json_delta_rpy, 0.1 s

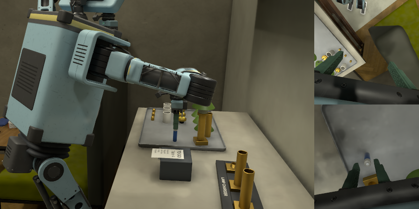R 408 -230 903, 0 0 -100, 67 74 0, 36. L 353 249 1213, 0 0 -100, 0 100 0, 110. Base. Camera -516 -1195 1382, 62 73 -28, 77 -63 4

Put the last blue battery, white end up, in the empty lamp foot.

{"right": {"position": {"x": 0.2, "y": 0.5, "z": -2.5}, "rotation": {"roll": -0.2, "pitch": 0.1, "yaw": 0.0}, "grip": 0.28}}
